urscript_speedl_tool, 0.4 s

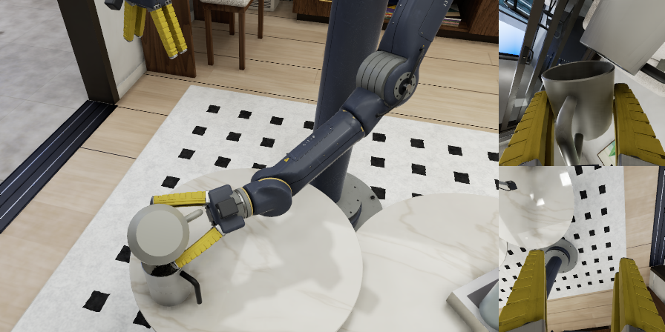R -213 420 846, 0 100 0, -81 0 58, 110. L -161 609 459, -89 0 -46, 37 59 -72, 98. Camera 1325, 0 68 73, 100 -1 0

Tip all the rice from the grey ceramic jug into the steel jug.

speedl(in_tool([0.000, 0.000, 0.000, 0.00, 0.00, 0.00]), a=5) # right
rq_move(0) # right
speedl(in_tool([0.002, -0.002, 0.001, 0.00, 0.00, 0.04]), a=5) # left
rq_move(49) # left
